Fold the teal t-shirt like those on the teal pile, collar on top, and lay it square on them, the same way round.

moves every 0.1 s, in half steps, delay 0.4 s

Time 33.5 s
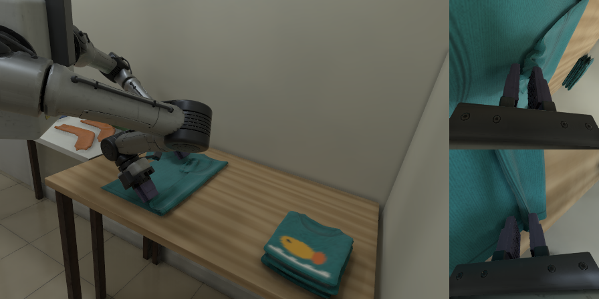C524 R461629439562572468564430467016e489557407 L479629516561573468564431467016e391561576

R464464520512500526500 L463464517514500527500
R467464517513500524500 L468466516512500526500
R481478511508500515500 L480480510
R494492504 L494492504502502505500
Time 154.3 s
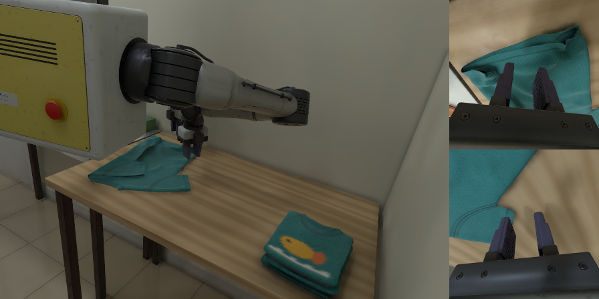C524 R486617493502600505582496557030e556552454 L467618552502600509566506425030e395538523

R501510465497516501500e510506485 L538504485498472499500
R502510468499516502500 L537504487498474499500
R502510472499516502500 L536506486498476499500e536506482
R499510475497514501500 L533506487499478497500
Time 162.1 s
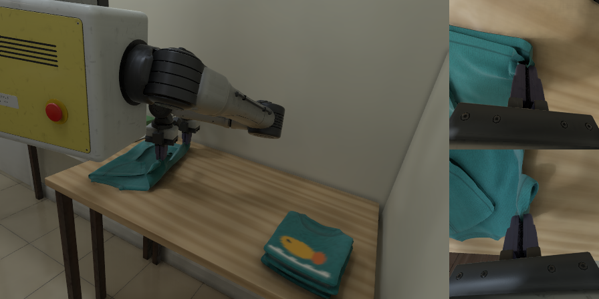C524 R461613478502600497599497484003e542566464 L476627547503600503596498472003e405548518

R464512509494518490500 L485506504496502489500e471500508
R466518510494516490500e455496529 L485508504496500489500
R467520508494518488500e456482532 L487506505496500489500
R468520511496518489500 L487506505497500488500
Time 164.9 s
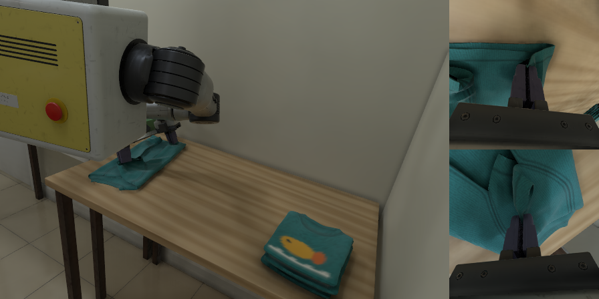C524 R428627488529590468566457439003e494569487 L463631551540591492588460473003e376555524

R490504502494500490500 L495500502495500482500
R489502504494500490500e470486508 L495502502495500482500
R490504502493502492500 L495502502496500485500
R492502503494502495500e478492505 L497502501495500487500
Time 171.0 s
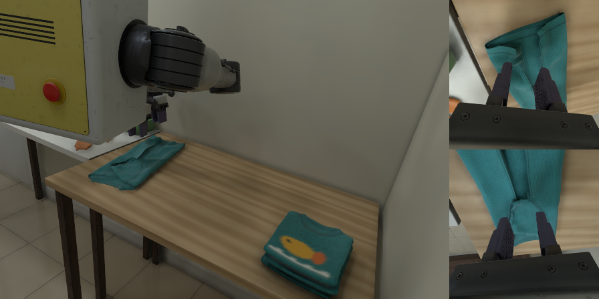C524 R436607506511599491597487479034e508542489 L445611558522597494570480431035e366536526

R537506534500466504500 L485506508505526504500
R537506534500466504500 L483506507505526504500e500494500
R537506534500466504500 L484506506505526504500
R534506534502464505500 L488504507505526503500
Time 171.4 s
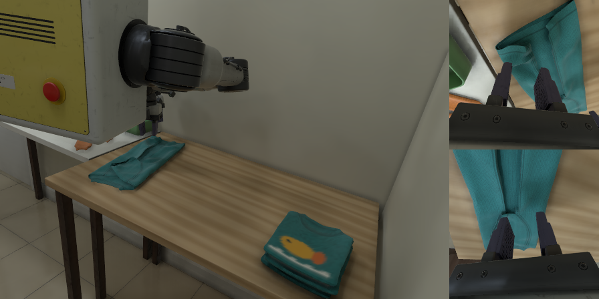C524 R445608512510599494600490501034e514540488 L441611559518598494558485420035e365536526

R534508536502462505500 L488508506505528504500
R532508535500462504500 L488506506506528505500
R529508536500464504500 L490508506506528505500
R527506535500464504500 L490508506506528505500
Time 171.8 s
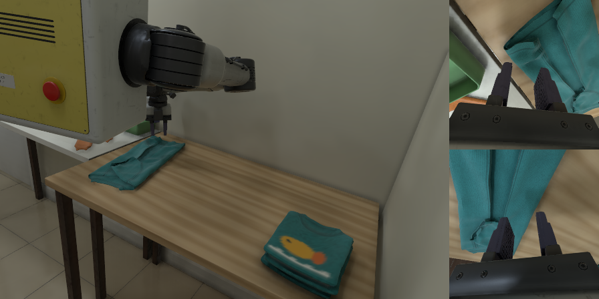C524 R453609519508600496596494526034e519539486 L438612561514599494542489410035e365535526

R524508534502464505500e505496498 L492508503505526504500
R522508533502462505500 L495508502505526504500
R520508532500462504500 L495508502505526504500
R518508531500464504500 L496508503505526504500
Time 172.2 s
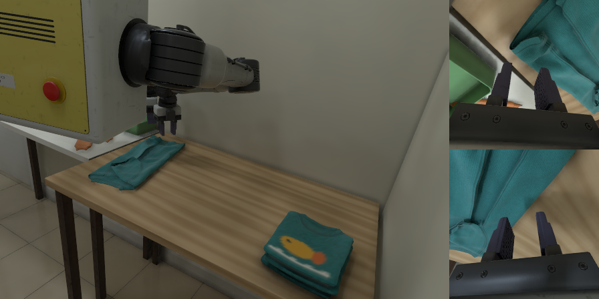C524 R460611527505600498586497551034e522539485 L435614562510599496523494403035e365536526

R515510529501472503500 L497508501503522504500
R513510528499480502500 L500510500501516503500
R511512528497482501500 L502510501499512502500
R511514528497484501500 L503512504496510503500e516502499
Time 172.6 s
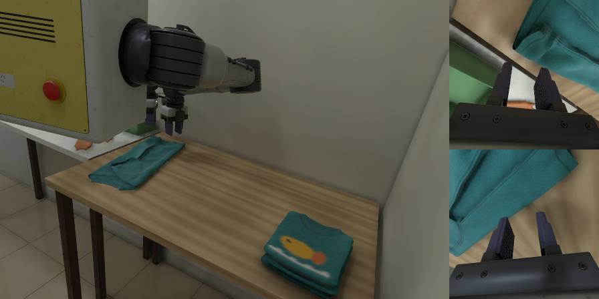C524 R465612534501600499570500572034e523539484 L434616563506600498504498400035e366537526

R509516527499484502500 L504512502496510503500
R509516527499486502500 L504512502496508503500
R507516526500486500500 L504514502496508503500
R504518524498486499500 L505514503498510504500
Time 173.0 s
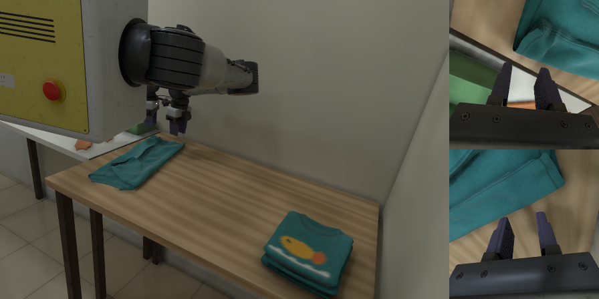C524 R468614540499600499556502583034e521541485 L434617563504600498490499400035e368538526

R502518523497486501500 L507512503499510502500
R502516523499486502500 L505512504499508502500
R501516521500488500500 L505514504497506501500
R500516518500488500500 L507514503497508501500
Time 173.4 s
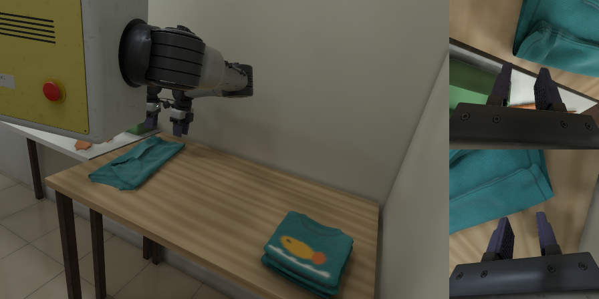C524 R470618545499600497546503588034e517544486 L435620564501600495484496401035e371539526

R498516517500490500500 L506512501499508502500
R498514517500490500500 L506510501499506502500
R498512514499490502500 L505510503499506502500
R498510513499492502500 L505510503499506502500
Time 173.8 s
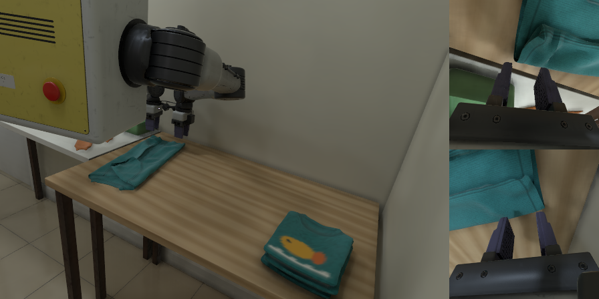C524 R471621550499600496538504593034e511547487 L436623565500600494478494403035e375542525

R498508508500496500500
hold
hold
hold
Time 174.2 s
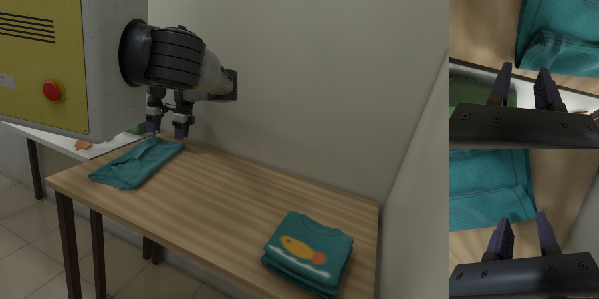C524 R470624554498600495530505595034e505550488 L437625565498600493473493404035e378544524

R500498500
hold
R500504500 L502504501
R501512503 L502512501497500501500
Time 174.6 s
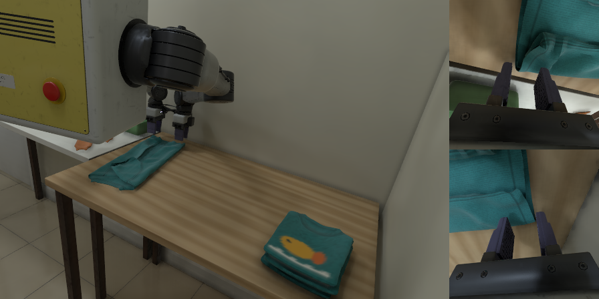C524 R470625555498600495528505596034e503550488 L437626565498600493472493404035e380545524

R501518503498498499500 L502520501
R501522503 L501524503497500501500
R498524504 L501522503
R501522503 L502520501498500499500
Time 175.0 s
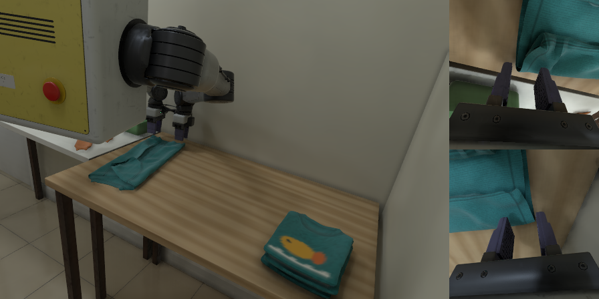C524 R470626555498600495528505596034e503550488 L438627565498600493472492404035e380545524

R501516503 L502514501498500499500
L499508502
hold
hold
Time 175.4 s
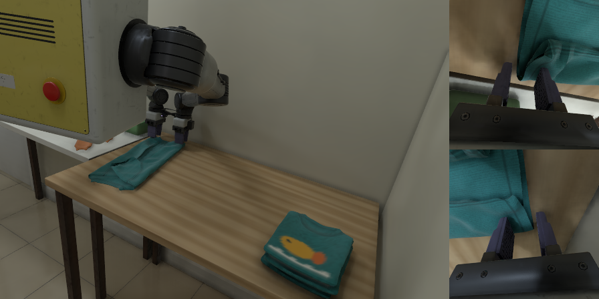C524 R470630555499600494528506596034e499553488 L438631565497600491472490405035e383549522

hold
R500502500 L500502500
R500504500 L500504500
R498508499 L501508498
R498508499 L501508498
R498508499 L500508500
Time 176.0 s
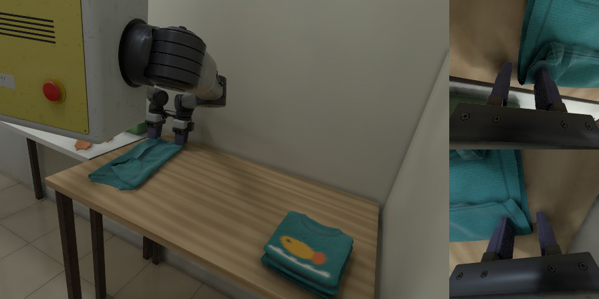C524 R470632556499600494528506596034e498555488 L438633566497599490472490405035e384550522

R500508500 L500508500
R500508500 L498508499
R501508498 L499508497
R501506498498500499500 L498510499
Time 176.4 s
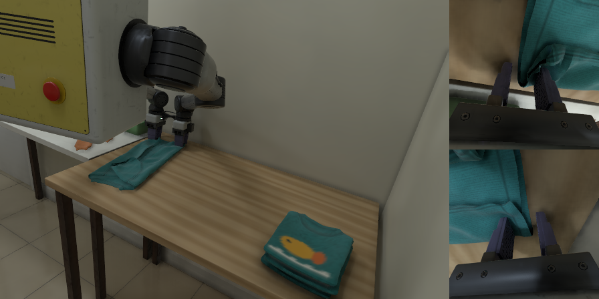C524 R470633556499600494528506596034e497555488 L438634565497599490472490405035e385551521

R501506498
R501508498500500500495 L499508497500500500496
R501506498
L499506497
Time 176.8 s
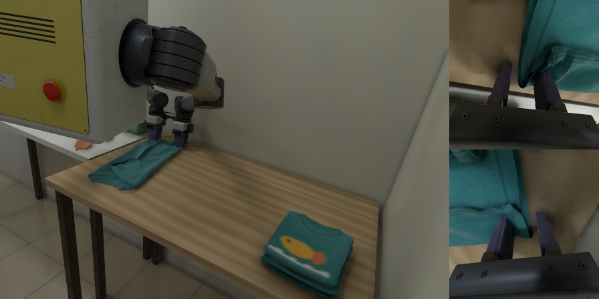C524 R470634556499600494528506596034e496556488 L438635565497599490472490405034e385552521

R501506498500500500505 L499506497497500501506
R501506498500500500514
hold
R500506496503502499496 L498508495500500500496
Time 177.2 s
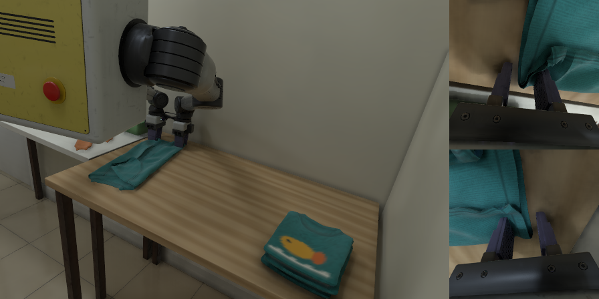C524 R470634556499600493528507596034e495556488 L438635565497600491472490405034e385552521

L496508494
R500506491500500500483 L497508492500500500491
R498506490 L496506489
R498506490500500500477 L496506489500500500490
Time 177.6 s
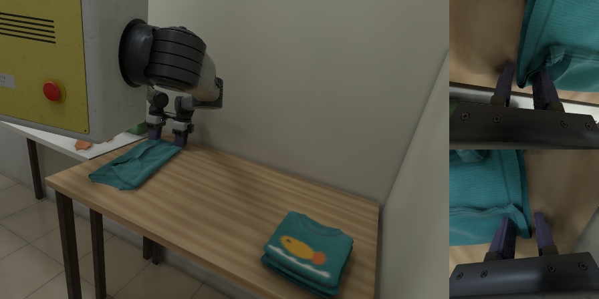C524 R470634556498600493527507596030e495556488 L438635566497599490472489405030e386552521

R501506494 L497508492500500500495
R501506494501500498490 L497508492500500500497
R502508492 L495508491
R500508491501500498495 L496508489499500502494
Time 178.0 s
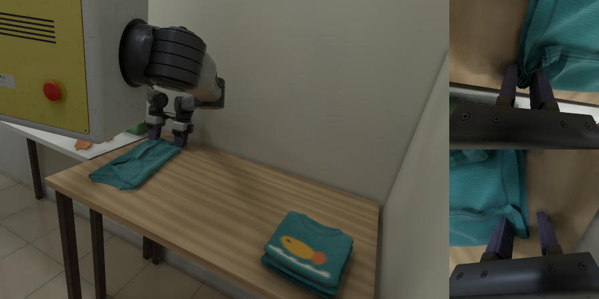C524 R470634555498600493528507596031e497556488 L438635565497599490472490405021e384552521

R501506489 L496508489
R501508489500500500497 L496508489499500502497
R499508488 L495508487
R499510488 L495510487
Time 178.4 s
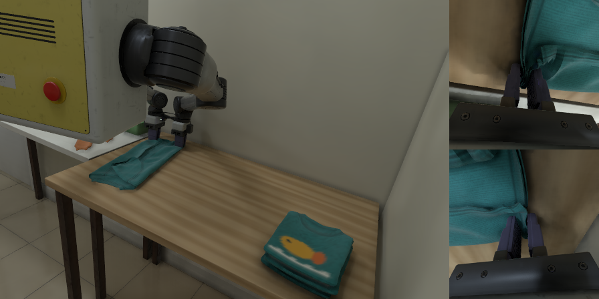C524 R470634554498600494528507596013e498556488 L438635564498599490472490405013e383552521

R497508488 L494508490
R497508488 L494508490
R499510488 L494508490500500500490
hold
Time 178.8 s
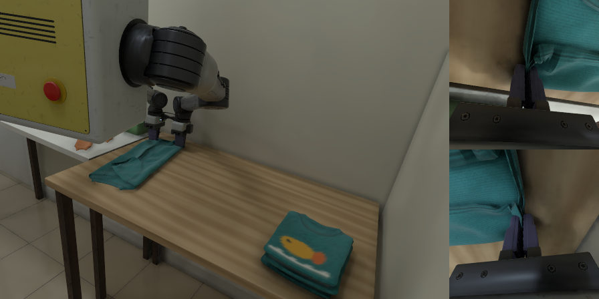C524 R469634553498600494528506596004e500556487 L438635563497599490472490405005e382551522

L496510494
L496510494
hold
hold
